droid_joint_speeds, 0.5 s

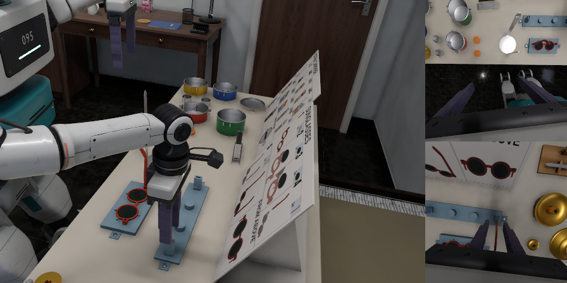R joints 90 42 -96 86 -90 84 -127, 522 -241 82, 0 0 -100, -16 -99 0, 40. L joints 112 55 -76 125 120 -108 77, 309 211 292, 0 0 -100, 0 -100 0, 128. Torso joints 330. Camera 611 -797 659, -2 85 -53, 99 7 8

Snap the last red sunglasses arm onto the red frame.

[0.00, 0.00, 0.00, 0.00, 0.00, 0.00, 0.00, 1.00, 0.00, 0.00, 0.00, 0.00, 0.00, 0.00, 0.00, 0.00, 0.000]
